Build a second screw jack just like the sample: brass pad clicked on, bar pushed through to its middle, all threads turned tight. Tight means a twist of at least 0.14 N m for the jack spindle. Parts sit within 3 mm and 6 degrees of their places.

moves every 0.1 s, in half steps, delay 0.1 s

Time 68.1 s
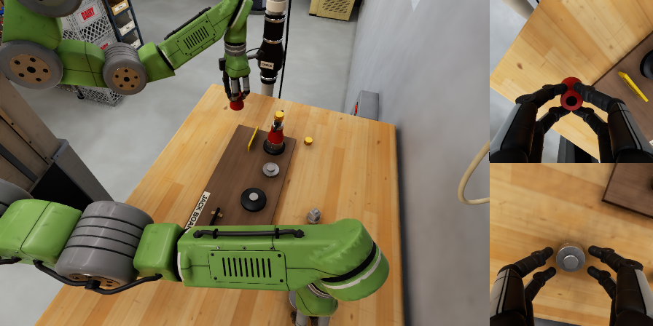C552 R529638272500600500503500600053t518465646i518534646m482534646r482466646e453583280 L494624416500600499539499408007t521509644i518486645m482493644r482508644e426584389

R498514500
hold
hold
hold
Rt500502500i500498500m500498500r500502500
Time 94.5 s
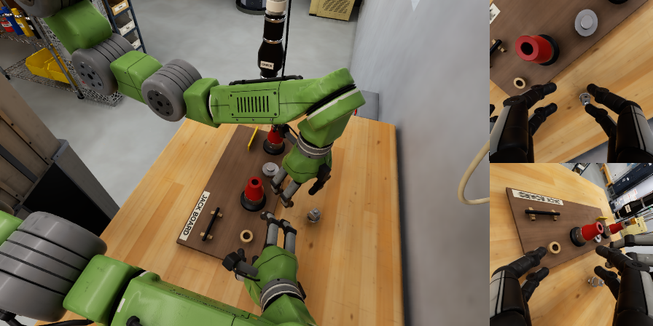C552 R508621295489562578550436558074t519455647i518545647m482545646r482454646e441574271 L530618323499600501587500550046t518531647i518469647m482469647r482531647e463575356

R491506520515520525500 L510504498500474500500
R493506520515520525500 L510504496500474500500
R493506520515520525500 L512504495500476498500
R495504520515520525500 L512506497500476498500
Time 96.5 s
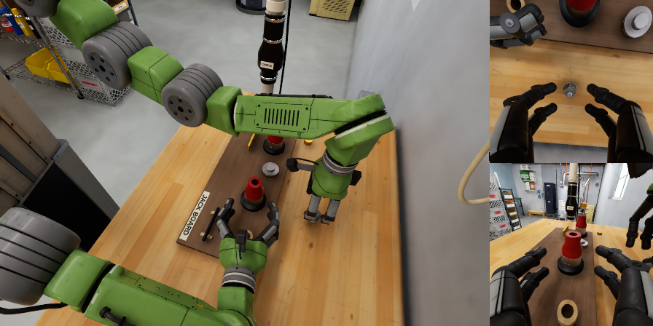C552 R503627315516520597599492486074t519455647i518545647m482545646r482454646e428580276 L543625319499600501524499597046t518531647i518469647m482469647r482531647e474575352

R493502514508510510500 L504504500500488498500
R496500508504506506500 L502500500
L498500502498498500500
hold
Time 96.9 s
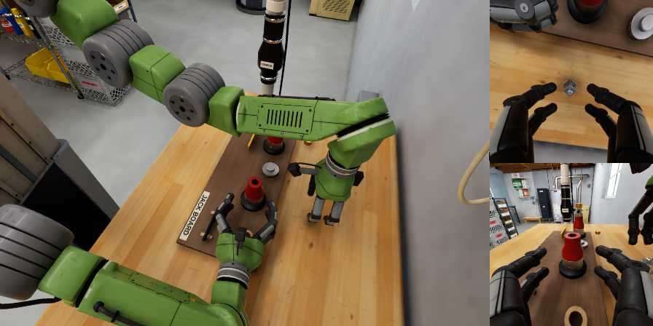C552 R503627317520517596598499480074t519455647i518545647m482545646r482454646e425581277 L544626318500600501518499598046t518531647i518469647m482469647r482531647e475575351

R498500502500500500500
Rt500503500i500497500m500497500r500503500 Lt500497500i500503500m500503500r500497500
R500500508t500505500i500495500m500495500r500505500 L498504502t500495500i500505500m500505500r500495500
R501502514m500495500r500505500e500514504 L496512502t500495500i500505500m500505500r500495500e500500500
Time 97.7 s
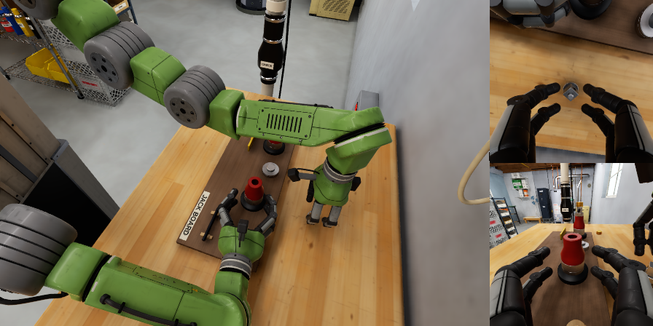C552 R504629322520517596598500480058t519463646i518536646m482536646r482463646e425582278 L544631318500600500517500598029t518523646i518478646m482478645r482522646e475576352

R507504530t500498500i500504500m500504500r500496500 L498532500t500502501i500497501m500497501r500503501
R503504526 L498526502
R501502520m500506501 L498520502
R501502516 L496516502m500498501
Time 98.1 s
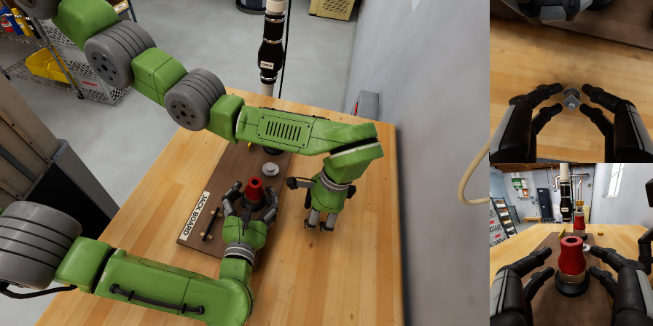C552 R505630328519517597598499480059t519462646i518537646m482537646r482462646e425583280 L544638318499600500517500598030t518524646i518477646m482477646r482523646e475578351

Rt500499500
R500500504
R498498502 L498498502
hold
Rt500503500i500497500m500497499r500503500 Lt500497500i500502500m500503500r500498500
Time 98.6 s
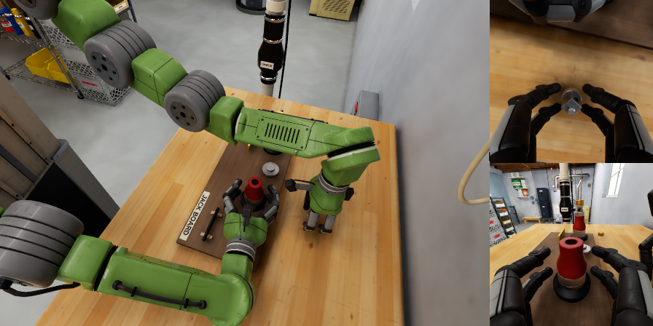C552 R506630329520517596598499480062t519461646i518539646m482539647r482461646e426584280 L544640318500600500517500598032t518524646i518476646m482476647r482524646e475578352

Rt500505500i500495500m500495499r500505500 L498500504t500495500i500504500m500505500r500496500
R498498502m500495500e500506500 L498502504i500504500m500505500r500496500
Rt500505500i500495500m500495500r500505500e500506500 Lt500495500i500504500m500505500r500496500
Rt500505500i500495500m500496500r500504500 Lt500495500i500504500m500505500r500496500
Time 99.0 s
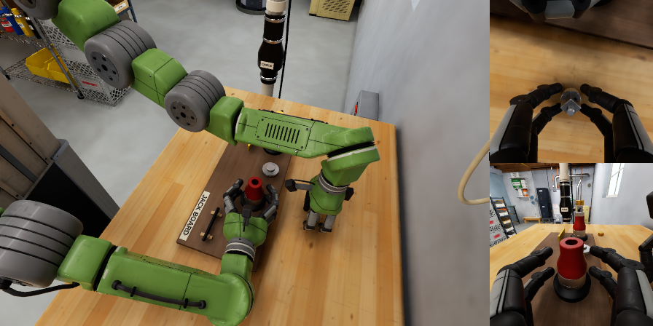C552 R506630329520517596598499480054t519465646i518535646m482535646r482465646e425584280 L544640318500600500517500598025t518520646i518479646m482480647r482521646e475579352

Rt500505500i500495500m500495500r500504500 Lt500495500i500504500m500505500r500496500
Rt500505500i500495500m500496500r500504500 Lt500495500i500504500m500505500r500496500
Rt500505500i500495500m500496500r500504500 Lt500495500i500504500m500505500r500496500
Rt500505500i500495500m500501500r500504500 Lt501500500i500505500m500505500r500496500
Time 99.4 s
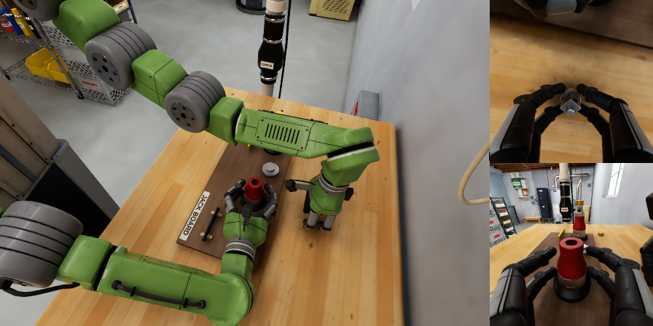C552 R506630330520517596598499480043t519471646i518530646m482531646r482469646e425584280 L544640318500600500517500598015t518514647i518483646m482485647r482516646e475579352

Rt500504500i500495500r500499500 Lt500501500i500501500m500501500r500496500
Rt500504500i500495500 Li500499500r500496501
Rt500504500i500495500r500499500 Lr500495500
Rt500504500i500501500 Lt500494498i500508497m500509497r500494497
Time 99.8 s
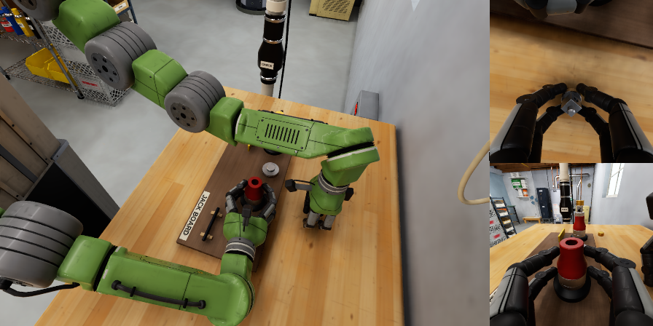C552 R506630330520517596598499480032t519477646i518525647m482532646r482469646e425584280 L544640318500600500517500598013t518514647i518485647m482487647r482513647e475579352

Rt500502499i500495498m500495499r500505499 Lt500489496i500517494m500517493r500488494
Rt500507497i500487496m500487497r500512497
Rt500512495i500479493m500480495r500519495 Lt500491496r500489495
R498498504t500513495m500481495r500519495 Li500512495m500511495
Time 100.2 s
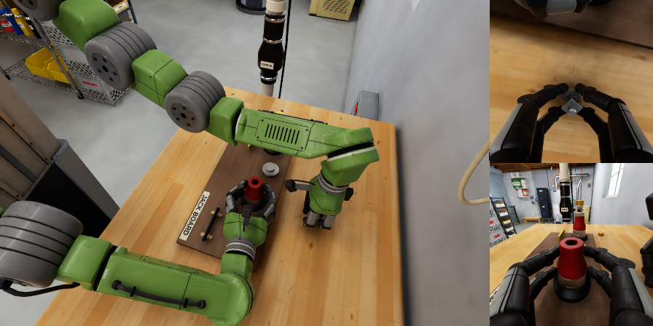C552 R506630330520517596598499480029t519478646i518524646m482530646r482471646e425584280 L544640318500600500517500598008t519512646i518488646m482491646r482510646e475579352

hold
Rt500508497i500487496m500488497r500512497
Rt500508498
hold
L498496502
L498492502
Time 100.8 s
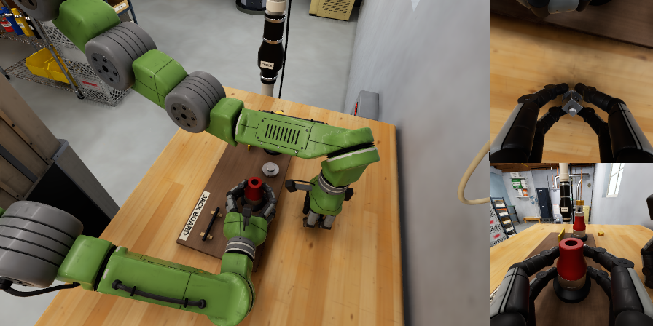C552 R506630330520518596598499480028t519479646i518522646m482530646r482471646e425584281 L544640318500600500517500598008t519512646i518488646m482492646r482510645e475579352

L496490502
L496488502
L496486502
L498482502
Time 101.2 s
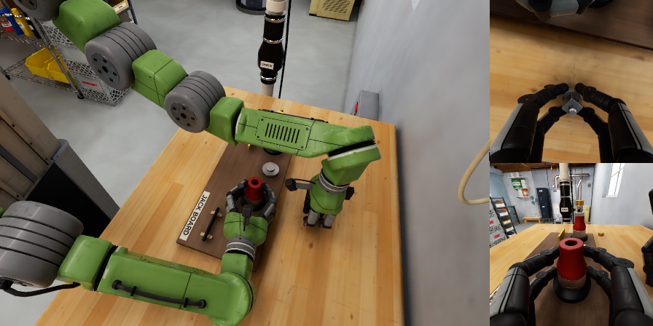C552 R506630330520517596598500480028t519479646i518522646m482530646r482471646e425584281 L544639318500600500517500598008t519512646i518488646m482492646r482510645e474579352

L498484502t499490495i500514494r500489495
Lt499489495i500516493m500512494r500487494
Lt499487494i500517492m500514493r500485493
Li500518491m500515493
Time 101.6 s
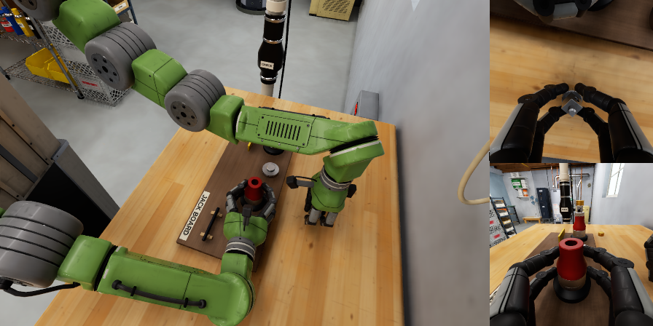C552 R506630330520517596598499480028t519479646i518522646m482530646r482471646e425584280 L544637318500600500517500598008t519512646i518488646m482492646r482509645e475578352

hold
hold
hold
L496496504
hold
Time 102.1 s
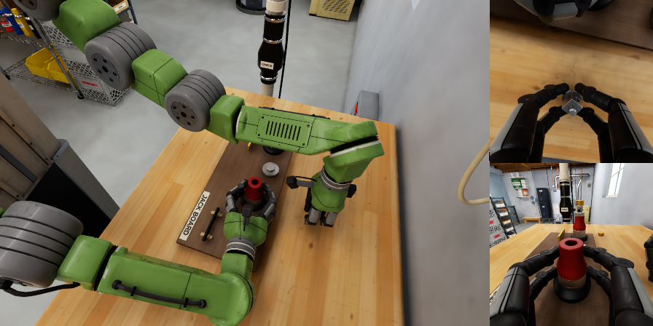C552 R506630330520517596598499480028t519479646i518522646m482530646r482471646e425584281 L544637318500600500517500598007t519512646i518489646m482492645r482509645e475578352

hold
hold
L496480502500492500500
L494462502500484500500
L494450502500480498500
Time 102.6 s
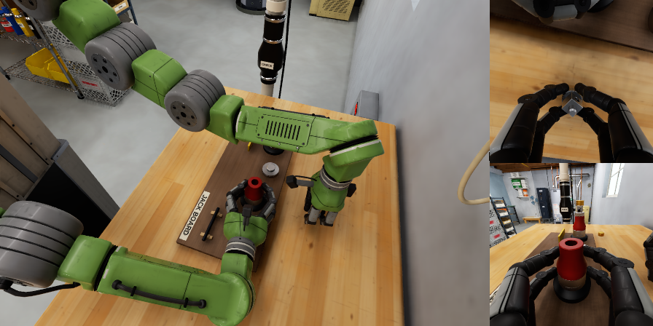C552 R506630330520517596598499480028t519479646i518522646m482530646r482471646e425584281 L544636318500600500515500599007t519512646i518489646m482493645r482509645e475578352

L492450504500478500500
L492448504500476500500
L490450506500474500500
L486456505502472500500
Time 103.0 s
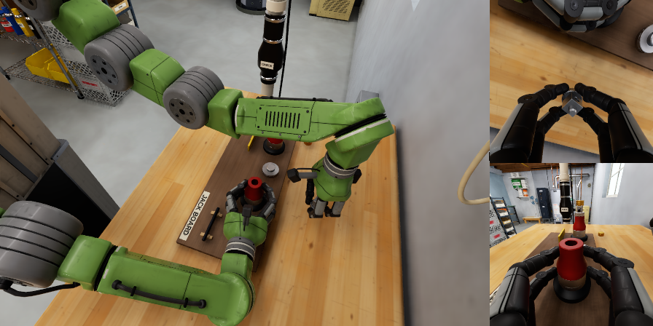C552 R506630330520517596598499480028t519479646i518522646m482530646r482471646e425584280 L543625318500600500499500600007t519512646i518489646m482493645r482509645e474576352

L484462505500470500500t499487494i501518492m501513494r501486493
L480470505500468500500
L478472509500466502500
L473472511500466502500
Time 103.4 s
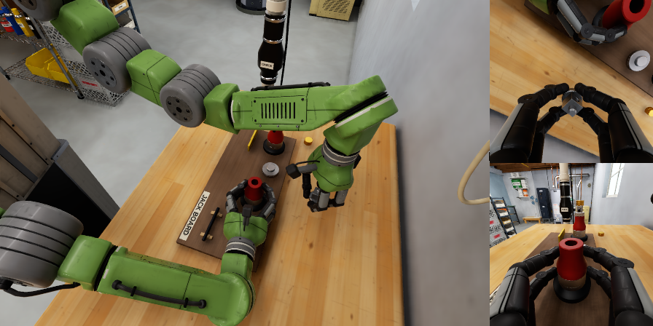C552 R506630330520517596598499480028t519479646i518522646m482530646r482471646e425584280 L540618319501600500477500597007t519512646i518489646m482492645r482509645e473576352

L469474511500464500500
L467480512500464500500
L467482512500464502500
L467484514502462502500
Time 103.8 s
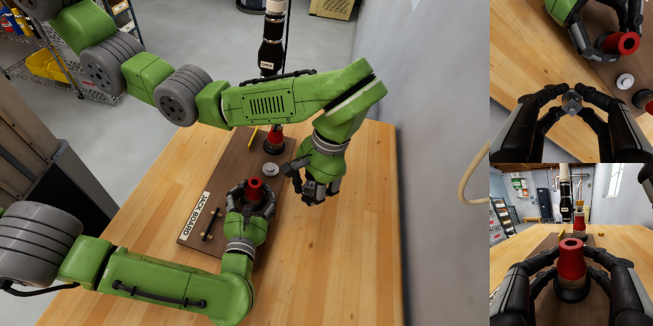C552 R506630330520517596598499480028t519479646i518522646m482530646r482471646e425584280 L535613320501600500453501588007t519512646i518489646m482492645r482508645e469577353

L465486514502462502500
L463492514500462500500i501519491m501513494r501486493
L463496514500462500500
L465498514500460502500t499486493i501519491m501513494r501486493
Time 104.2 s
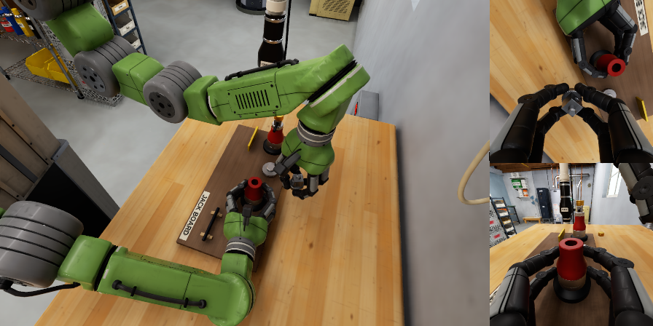C552 R506630330520517597598500480028t519479646i518522646m482530646r482471646e425584280 L528610323501600500430500572007t519512646i518489646m482492645r482508645e463576356

L469498513500460502500i501519491m501513494r501487493
Rt500510497i500485496m500486497r500515497 L469498511500462502500i501519491m501513494r501487494
Rt500509497i500487496m500488497r500512497 L469498511500464500500
L469498513500464500500
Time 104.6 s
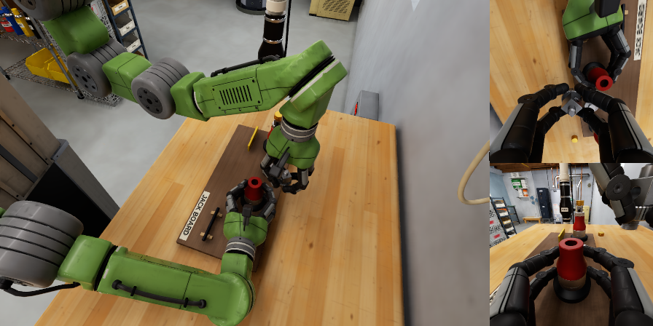C552 R506630330520517596598499480028t519479646i518522646m482530646r482471646e425584280 L522610325500600500413500549007t519511646i518488646m482492645r482508645e457576359

L469500513500464502500t499487494i501519491m501513494r501487494
L469500511500466502500i501519491m501513494r501487494
L472498509502466500500i501519491m501513494r501487494
L476498509502468500500i501519491m501513495r501487494
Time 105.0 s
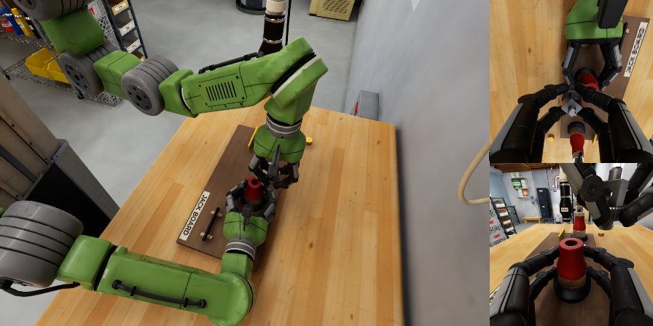C552 R506630330520517596598499480028t519479646i518523646m482530646r482471646e425584280 L516611327500600500403500524007t519512646i518488646m482492645r482508645e452576361

L478498509500470500500i501519491m501513495r501487494
L477500511500472500500i501519491m501513494r501487494
Re502502500 L477500511500472500500i501519491m501513494r501487494e479482511
L480502509500474502500i501519491m501513494r501487494e483486511
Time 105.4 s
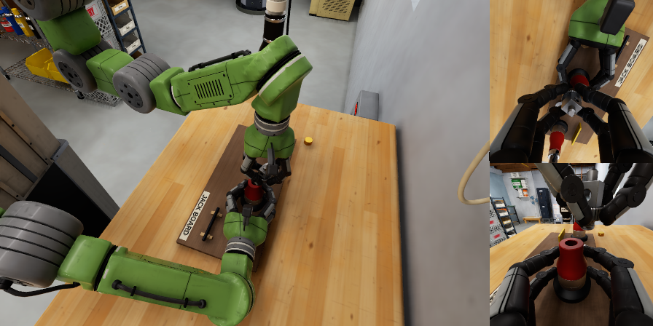C552 R506630330520517596598499480028t519479646i518523646m482530646r482471646e425584280 L511611329501600500400501502007t519511646i518488646m482492646r482508645e447576363

L482504509500476500500i501519491m501513494r501487494e490502508
L484512507500480500500i501519491m502513494r501487494e490514506
L486514505500482500500i501519491m502513494r502487494
L492508504i502519491m502513494r502487494
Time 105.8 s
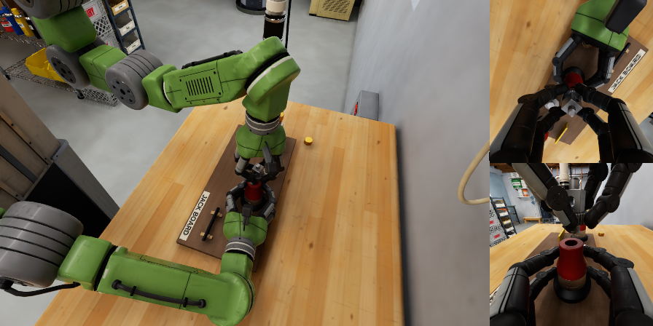C552 R506630330520517596598499480028t519479646i518523646m482530646r482471646e425585281 L507612331500600501401500484007t519511646i518488646m482492646r482508645e443576365

Li502519491m502513494r502487494
L498498502t498487494i502519491m502513494r502487494
Li502519491m502513494r502487494
Li502519491m502513494r502487494
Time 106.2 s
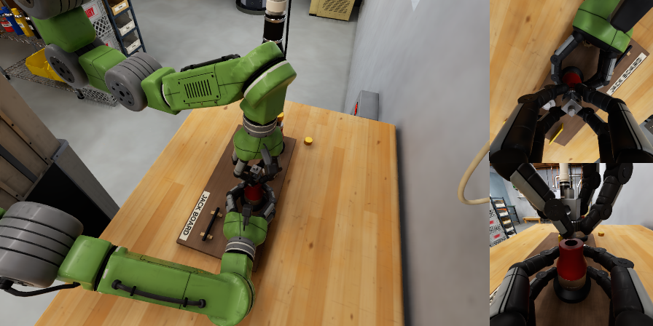C552 R506630330520517596598499480028t519479646i518522646m482530646r482471646e425585281 L507614331500600501402500480007t519512646i518489646m482492646r482508645e442577365

Li502519491m502513494r502487494
L498498500i502519491m502513494r502487494
Li502519491m502513494r502487494
Li502519491m502513494r502487494
Li502519491m502513494r502487494
Li502519490m502513494r502487494
Li502519491m502513494r502487495
L498502500i502519491m502513494r502487495
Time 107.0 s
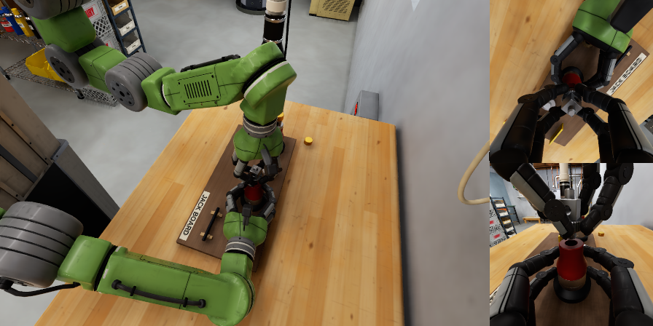C552 R506630330520517596598499480028t519479646i518523646m482530646r482471646e425585281 L507614331500600501402500480007t519512646i518489646m482492646r482508645e443577365

L498506500i502519491m502513494r502487494
L498510500i502519491m502513494r502487494
L498510502i502519491m502513494r502487494
L498510502i502519491m502513494r502487494
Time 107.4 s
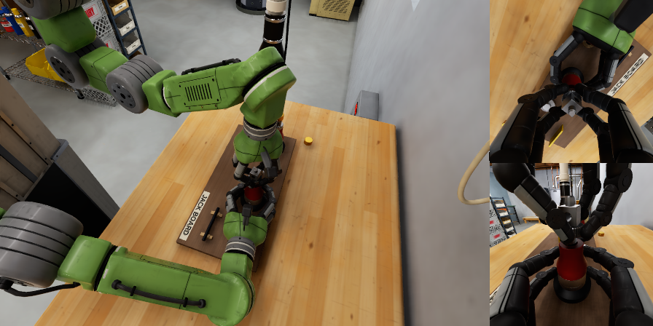C552 R506630330520517596598499480028t519479646i518522646m482530646r482471646e425585281 L507615330500600501402500480007t519512646i518489646m482492646r482508645e443578365

Rt500510497m500487498r500513497 L496508502i502519491m502513494r502487494
Rt500509497m500488498 L496508502i502519491m502513494r502487494
Li502519491m502513494r502487494
L496508500i502519491m502513494r502487494
